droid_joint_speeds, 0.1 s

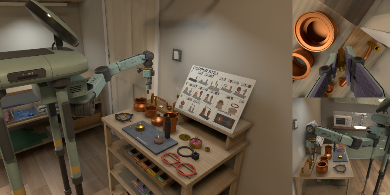R joints -51 100 80 61 -94 -103 45, 827 215 165, 0 1 -100, 84 55 1, 13. Torso joints 616. Base. Camera -121 -1011 715, 56 74 -38, 80 -61 0

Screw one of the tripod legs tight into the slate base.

[-0.19, -0.08, -0.10, 0.71, -0.10, -0.04, -1.20, 0.94, 0.000, 0.000, 0.000, 0.00]
